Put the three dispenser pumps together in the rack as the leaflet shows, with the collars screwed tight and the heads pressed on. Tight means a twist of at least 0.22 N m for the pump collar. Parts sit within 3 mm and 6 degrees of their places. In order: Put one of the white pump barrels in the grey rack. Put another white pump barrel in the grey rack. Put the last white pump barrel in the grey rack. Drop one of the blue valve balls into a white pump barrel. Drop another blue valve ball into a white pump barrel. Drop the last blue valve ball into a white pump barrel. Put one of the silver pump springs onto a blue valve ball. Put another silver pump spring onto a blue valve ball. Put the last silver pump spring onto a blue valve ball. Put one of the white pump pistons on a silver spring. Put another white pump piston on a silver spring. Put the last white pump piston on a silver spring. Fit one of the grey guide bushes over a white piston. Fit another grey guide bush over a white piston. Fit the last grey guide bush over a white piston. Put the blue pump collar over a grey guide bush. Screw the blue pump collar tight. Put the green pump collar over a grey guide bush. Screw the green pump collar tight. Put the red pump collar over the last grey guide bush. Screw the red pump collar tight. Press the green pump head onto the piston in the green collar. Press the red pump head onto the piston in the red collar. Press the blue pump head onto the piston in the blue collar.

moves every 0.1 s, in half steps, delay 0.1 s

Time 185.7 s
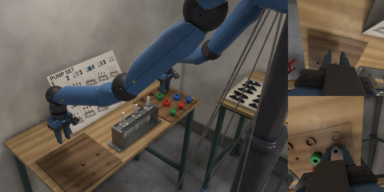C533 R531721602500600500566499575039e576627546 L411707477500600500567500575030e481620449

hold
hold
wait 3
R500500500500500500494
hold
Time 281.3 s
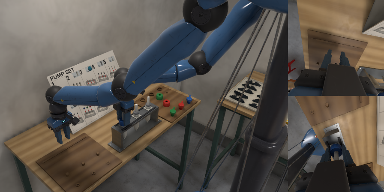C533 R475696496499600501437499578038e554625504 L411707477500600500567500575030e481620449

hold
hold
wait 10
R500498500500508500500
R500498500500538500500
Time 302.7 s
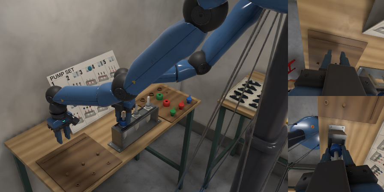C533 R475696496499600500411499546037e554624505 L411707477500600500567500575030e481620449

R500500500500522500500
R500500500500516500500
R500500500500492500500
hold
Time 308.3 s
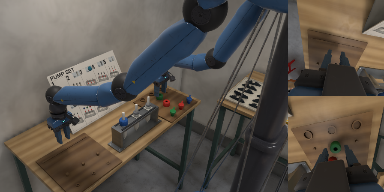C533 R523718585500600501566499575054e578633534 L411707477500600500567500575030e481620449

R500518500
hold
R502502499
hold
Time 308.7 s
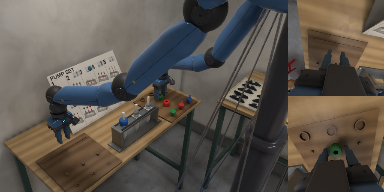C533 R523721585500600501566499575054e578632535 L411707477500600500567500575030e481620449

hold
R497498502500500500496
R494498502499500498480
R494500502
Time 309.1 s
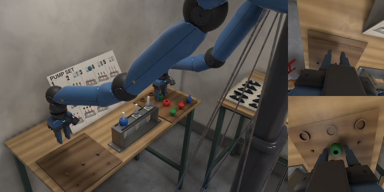C533 R523721585500600501566499575054e577632535 L411707477500600500567500575030e481620449

R498500501
hold
hold
hold
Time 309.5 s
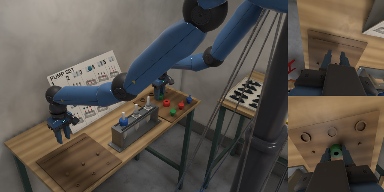C533 R522721586501600500566499575038e576631536 L411707477500600500567500575030e481620449

R500500500500500500495
R500500500
hold
hold
hold
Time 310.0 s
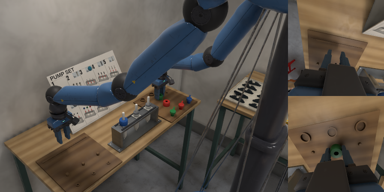C533 R522721586501600500566499575038e576631536 L411707477500600500567500575030e481620449

hold
R502486499
R502472499
R500458500
R500446500
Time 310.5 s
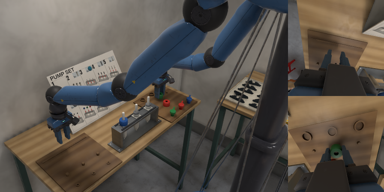C533 R522717585501600501566499575038e578633534 L411707477500600500567500575030e481620449

R500432500
R500422500
R498420497
R492424489
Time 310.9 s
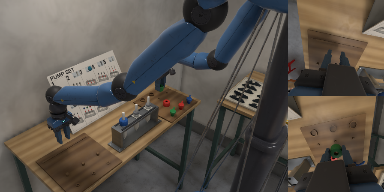C533 R522702586500600501566499575038e581634531 L411707477500600500567500575030e481620449

R480442465
R468462442
R464472430
R462474428
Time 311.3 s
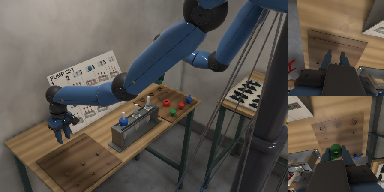C533 R517690577501600501566499575038e580635527 L411707477500600500567500575030e481620449

R462474428
R464474430
R465474432
R462474431
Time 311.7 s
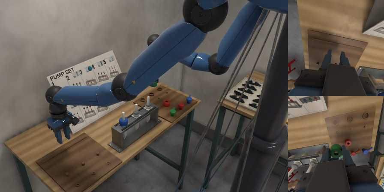C533 R509685561501600501566499575038e578635523 L411707477500600500567500575030e481620449

R461472430
R461472430
R461478427
R460484428
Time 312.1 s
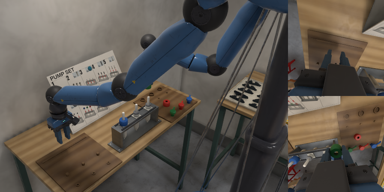C533 R500679545501600501566499575038e574634519 L411707477500600500567500575030e481620449

R461492430
R459498431
R464500434
R471498437
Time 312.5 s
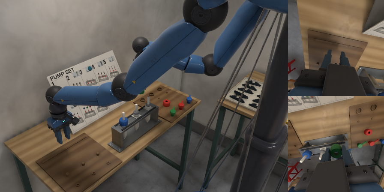C533 R491677529501600501566499575038e568632516 L411707477500600500567500575030e481620449

R485498442
R497498448
R501500457
R502504466
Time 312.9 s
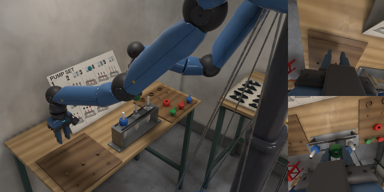C533 R488677517501600501566499575038e567632512 L411707477500600500567500575030e481620449

R502506476
R502510486
R500514493
R500518497
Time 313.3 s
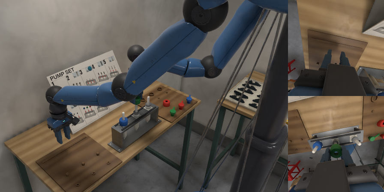C533 R489679513501600501566499575038e568632511 L411707477500600500567500575030e481620449

R502518499
R502520499
R500518500
R498512501
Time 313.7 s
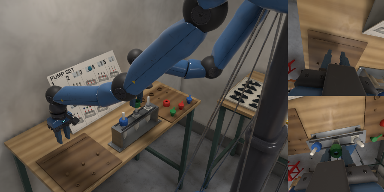C533 R489684512501600500566499575038e568632511 L411707477500600500567500575030e481620449

R500506500
hold
hold
R500498500
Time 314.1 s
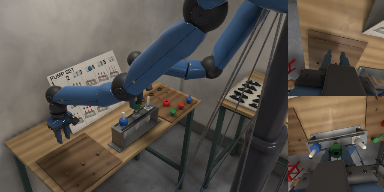C533 R489685512501600500566499575038e568632511 L411707477500600500567500575030e481620449

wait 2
R500500500
R500502500
R502504499
R502508499
R502510499
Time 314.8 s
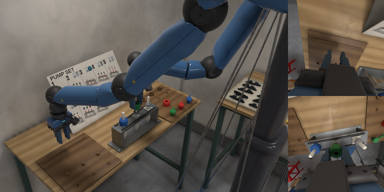C533 R489686512501600500566499575038e568632511 L411707477500600500567500575030e481620449

R500508500
R500508500
R500508500
R500510500
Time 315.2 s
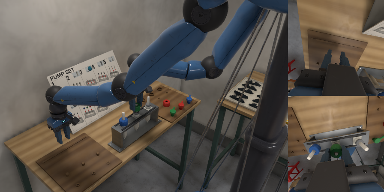C533 R489688512501600500566499575038e568632511 L411707477500600500567500575030e481620449

R500510500
R500508500
R501510502
R501510502
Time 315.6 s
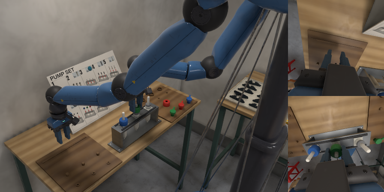C533 R489690512501600500566499575038e568632511 L411707477500600500567500575030e481620449

R502510499
R500510500
R500498500
hold
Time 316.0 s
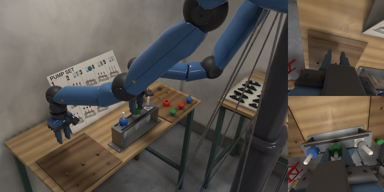C533 R489691512501600500566499575038e569632511 L411707477500600500567500575030e481620449

hold
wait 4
R502500499
hold
R503502500
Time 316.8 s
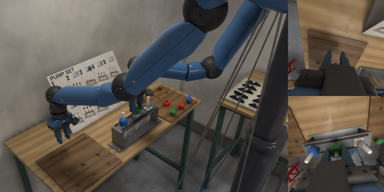C533 R489691512501600500566499575038e569633511 L411707477500600500567500575030e481620449

R503504500
R503506500
R502506499
R500508500
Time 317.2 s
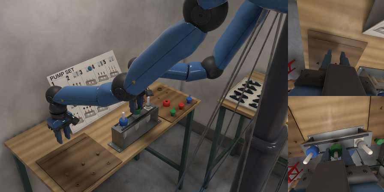C533 R489692512501600500566499575038e569633511 L411707477500600500567500575030e481620449

R501512502
R501512502
R500510500
R500500500
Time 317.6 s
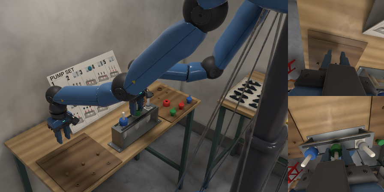C533 R489694512501600501566499575038e569633511 L411707477500600500567500575030e481620449

hold
hold
hold
hold
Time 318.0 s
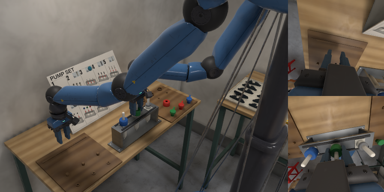C533 R489694512501600500566499575038e569633511 L411707477500600500567500575030e481620449

hold
R502500499500500500506
hold
hold
hold
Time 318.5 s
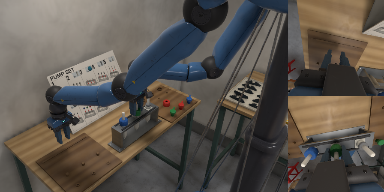C533 R489694512501600500566499575038e569633511 L411707477500600500567500575030e481620449

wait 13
R500500500500504500500
R500500500500516500500
R500500500500528500500
R500500500500532500500
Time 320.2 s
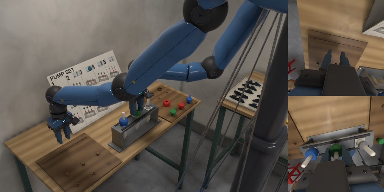C533 R489694512501600500572499569038e569633511 L411707477500600500567500575030e481620449

R500500500500530500500
R500500500500530500500
R500500500500530500500
R500500500500530500500
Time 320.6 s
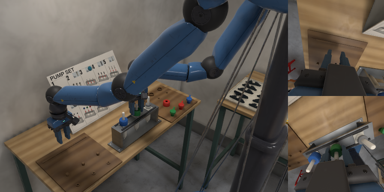C533 R489694512501600500586499551038e569633511 L411707477500600500567500575030e481620449

R500500500500530500500
R500500500500530500500
R500500500500530500500
R500500500501530502500
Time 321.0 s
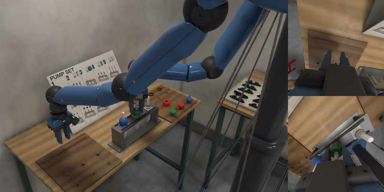C533 R489694512501600500596499530038e569633511 L411707477500600500567500575030e481620449

R500500500501530502500
R500500500500530500500
R500500500500530500500
R500500500500530500500
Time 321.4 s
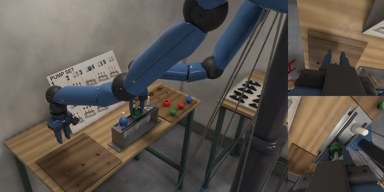C533 R489694512501600500600499507038e569633511 L411707477500600500567500575030e481620449

R500500500500530500500
R500500500500530500500
R500500500501526502500
R500500500501514502500
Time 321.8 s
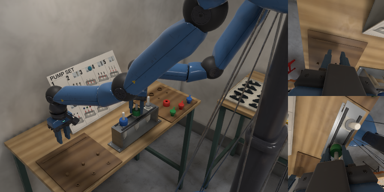C533 R489694512501600500599499484038e569633511 L411707477500600500567500575030e481620449

R500500500500504500500
hold
hold
R500500500500512500500
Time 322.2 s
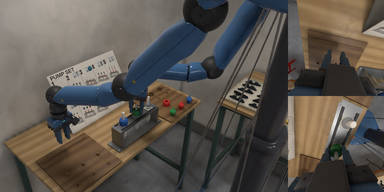C533 R489694512501600500598499480038e569633511 L411707477500600500567500575030e481620449

R500500500500542500500
R500500500501566502500
R500500500501574502500
R500500500500576500500
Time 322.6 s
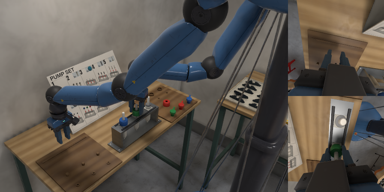C533 R490694512500600500585500447038e569633511 L411707477500600500567500575030e481620449

R500500500500576500500
R500500500500564500500
R500500500501534502500
hold
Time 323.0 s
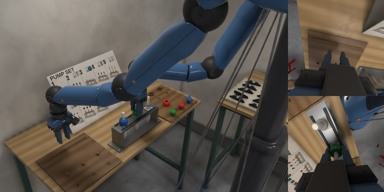C533 R490694512501600499549499413038e569633511 L411707477500600500567500575030e481620449

hold
R500500500500500500520
hold
hold
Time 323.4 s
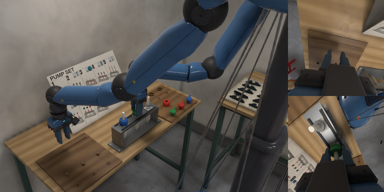C533 R490694512500600500548500412038e569633511 L411707477500600500567500575030e481620449

hold
hold
hold
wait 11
R500498500500490500500
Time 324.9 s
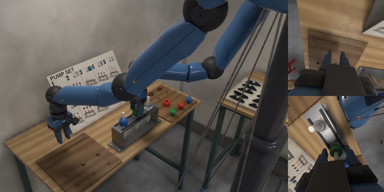C533 R490694512500600500548500412058e570633511 L411707477500600500567500575030e481620449

R500498500500466500500
R500500500500448500500
R500500500500440500500
R500500500500440500500
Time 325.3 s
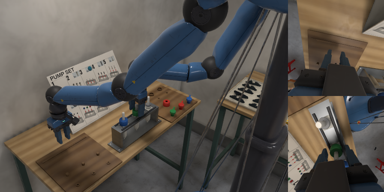C533 R490694512500600500571500429058e569633511 L411707477500600500567500575030e481620449

R499498498500440500500
R502500499500440500500
R502500499500440500500
R500500500500440500500
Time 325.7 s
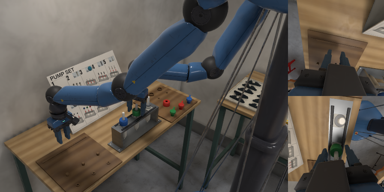C533 R490694512500600500595500469058e570633511 L411707477500600500567500575030e481620449

R500498500500440500500
R500500500499440498500
R502500499499438498500
R500498500500438500500
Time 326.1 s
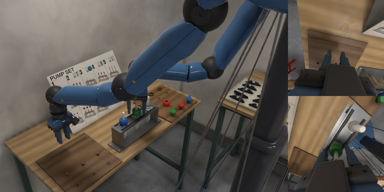C533 R489694512501600500599499515058e569633511 L411707477500600500567500575030e481620449

R500498500500440500500
R500500500500440500500
R500500500500440500500
R500500500500440500500
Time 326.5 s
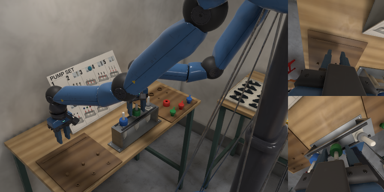C533 R489694512501600500582499558058e569633511 L411707477500600500567500575030e481620449

R500500500500440500500
R500498500500440500500
R500498500500440500500
R502500499500440500500
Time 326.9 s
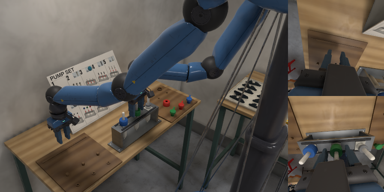C533 R489694512501600500547499588058e569633511 L411707477500600500567500575030e481620449

R502500499500440500500
R501500502500438500500
R501498502500438500500
R500500500500440500500
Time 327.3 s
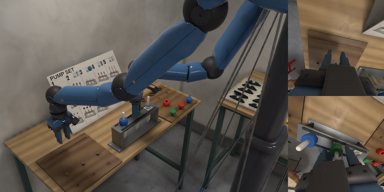C533 R489694512500600501502499600058e569633511 L411707477500600500567500575030e481620449

R500500500500440500500
R500500500500440500500
R500498500500450500500
R500498500500474500500
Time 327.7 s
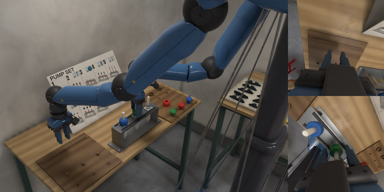C533 R489694512500600501458500591058e569633511 L411707477500600500567500575030e481620449

R500500500500492500500
hold
hold
hold
